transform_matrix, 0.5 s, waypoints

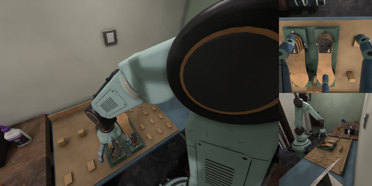R 311 149 130, -1 0 -100, 51 86 -1, 142, tips 0 -79 147, 69 40 147, -69 40 147. Base. Camera 43 167 676, 63 -38 -68, -52 -86 0
matrix: -0.862 0.507 -0.006 0.311 0.507 0.862 -0.002 0.149 0.004 -0.005 -1.000 0.130; gripper: 0.142; thumb: 0.000 -0.079 0.147; index: 0.069 0.040 0.147; middle: -0.069 0.040 0.147
base: 0.000 0.000 0.000

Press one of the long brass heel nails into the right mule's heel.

matrix: -0.853 0.522 -0.006 0.323 0.522 0.853 -0.002 0.146 0.004 -0.005 -1.000 0.130; gripper: 0.127; thumb: 0.000 -0.069 0.146; index: 0.060 0.035 0.147; middle: -0.060 0.035 0.147
